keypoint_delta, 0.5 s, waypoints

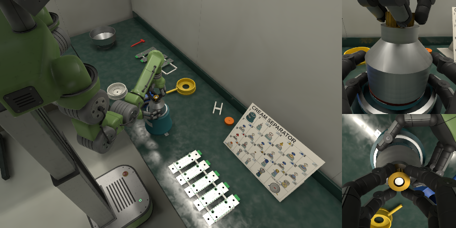R -101 883 864, -5 100 -1, -97 -5 22, 12, tips 22 -12 146, 18 16 147, -18 10 146, -18 -12 146. L -112 960 857, 89 10 43, 44 0 -90, 89, tips 18 52 146, 18 -53 146, -18 -54 146, -18 51 146. Base. Camera 1919, -2 77 64, 100 2 0

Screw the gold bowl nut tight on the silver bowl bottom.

R500500500529502493472499506t496484501i500513500m500518501r500483501 L500499500505500491495500510t500506500i500496500m500497500r500507500 B500500500
